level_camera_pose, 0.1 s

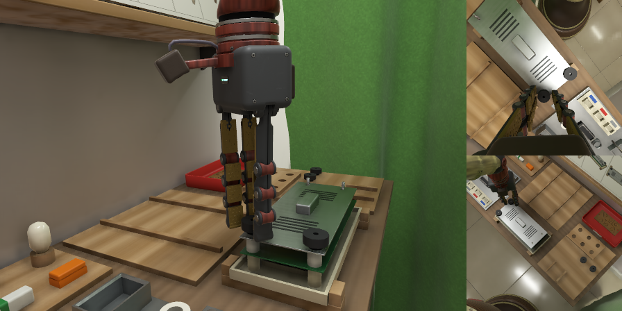R 18 150 351, 1 100 0, 39 0 -92, 34. Camera 1056, -1 22 97, 100 3 0
R504537338501600500539500408034

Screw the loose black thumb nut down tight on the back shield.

R504537338501600500579499439039
